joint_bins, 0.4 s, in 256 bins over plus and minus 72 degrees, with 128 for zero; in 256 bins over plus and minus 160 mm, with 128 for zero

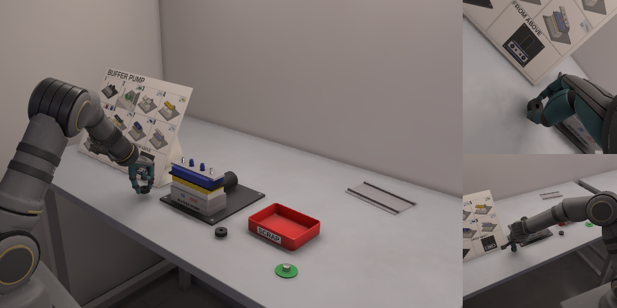R joints -10 32 34 99 -67 37 79, 495 284 880, 0 0 -100, 99 11 0, 12, tips 13 23 104, 12 58 105, 5 37 53. Torso joints 489. Base. Camera -79 -747 1459, 60 70 -38, 76 -65 0

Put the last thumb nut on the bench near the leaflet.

126 129 126 128 125 127 131 46 127 111 133 126 145 133 128 128 128 128 128 128 128
